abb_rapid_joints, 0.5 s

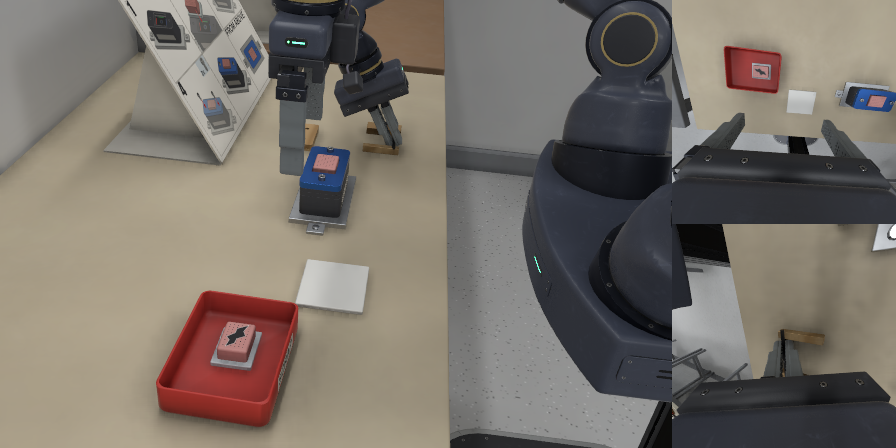R joints 21 42 14 100 -35 69 -74, 373 -280 19, -45 -2 -89, 89 3 -45, 4. L joints -12 21 2 92 -21 73 21, 460 174 233, 0 0 -100, -1 -100 0, 110. Torso joints 537. Base. Camera 376 770 521, 6 -84 -54, -99 -12 6
T_ROB_R: MoveAbsJ [20.9,42.5,14.3,100.1,-34.6,69.3,-74.1], vmax, fine, tool0;
T_ROB_R: g_MoveTo 4.1;
T_ROB_L: MoveAbsJ [-12.2,21.0,2.5,91.5,-21.0,73.4,21.1], vmax, fine, tool0;
T_ROB_L: g_MoveTo 110.0;
Set_torso [537.1];
Set_base [0.0,0.0,0.0];

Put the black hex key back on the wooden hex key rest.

T_ROB_R: MoveAbsJ [21.1,42.6,14.2,100.0,-34.6,69.2,-74.2], vmax, fine, tool0;
T_ROB_R: g_MoveTo 19.1;
Set_base [0.1,-0.1,0.0];
